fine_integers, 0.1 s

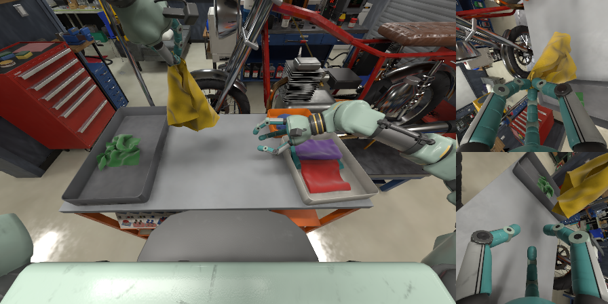R 449 -110 1110, 13 86 -50, 95 3 30, 44, tips 0 -31 146, 26 15 146, -26 15 146. L 510 127 1340, 60 -14 -78, -78 -32 -54, 3, tips 0 9 147, 6 -7 146, -10 -5 147. Base. Head 0 52. Camera 101 -2 1486, 61 0 -79, 0 -100 0
44882,-11048,110954,-14907,-18223,-11675,4423,0,-3061,14638,2565,1518,14631,-2591,1497,14642,50951,12726,134037,-21866,16521,-8699,323,0,853,14712,635,-669,14622,-1008,-463,14722,0,0,0,0,9067

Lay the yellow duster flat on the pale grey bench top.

44870,-11012,110989,-14907,-18230,-11673,4442,0,-3045,14635,2601,1558,14613,-2606,1494,14636,50861,12162,134038,-21903,16557,-8794,0,0,440,14518,347,-191,14455,-395,-256,14434,-1,4,-1,-10,9068
